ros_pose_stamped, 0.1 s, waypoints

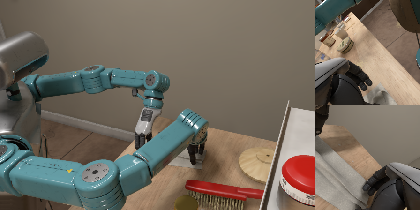R 658 -236 31, 4 4 -100, 61 79 6, 39, tips 15 20 124, 21 74 125, 4 74 125. L 520 -136 33, 3 3 -100, 62 79 4, 40, tips 15 -20 125, 21 -74 125, 4 -74 126. Camera 330 -939 642, 25 84 -48, 95 -31 -5
right_pose: {position: {x: 0.6577, y: -0.2358, z: 0.0306}, orientation: {x: 0.325, y: 0.945, z: 0.027, w: 0.011}}
right_gripper: {position: 0.0392}
right_thumb: {thumb_x: 0.0153, thumb_y: 0.0198, thumb_z: 0.1241}
right_index: {index_x: 0.0212, index_y: 0.0740, index_z: 0.1255}
right_middle: {middle_x: 0.0041, middle_y: 0.0740, middle_z: 0.1253}
left_pose: {position: {x: 0.5200, y: -0.1356, z: 0.0326}, orientation: {x: 0.327, y: 0.945, z: 0.021, w: 0.008}}
left_gripper: {position: 0.0396}
left_thumb: {thumb_x: 0.0151, thumb_y: -0.0196, thumb_z: 0.1246}
left_index: {index_x: 0.0211, index_y: -0.0741, index_z: 0.1254}
left_middle: {middle_x: 0.0040, middle_y: -0.0745, middle_z: 0.1256}

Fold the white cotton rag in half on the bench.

right_pose: {position: {x: 0.6600, y: -0.2320, z: 0.0297}, orientation: {x: 0.325, y: 0.945, z: 0.023, w: 0.007}}
right_gripper: {position: 0.0401}
right_thumb: {thumb_x: 0.0152, thumb_y: 0.0200, thumb_z: 0.1241}
right_index: {index_x: 0.0209, index_y: 0.0745, index_z: 0.1252}
right_middle: {middle_x: 0.0043, middle_y: 0.0740, middle_z: 0.1248}
left_pose: {position: {x: 0.5233, y: -0.1317, z: 0.0318}, orientation: {x: 0.327, y: 0.945, z: 0.014, w: 0.007}}
left_gripper: {position: 0.0403}
left_thumb: {thumb_x: 0.0151, thumb_y: -0.0198, thumb_z: 0.1246}
left_index: {index_x: 0.0210, index_y: -0.0745, index_z: 0.1259}
left_middle: {middle_x: 0.0040, middle_y: -0.0751, middle_z: 0.1248}
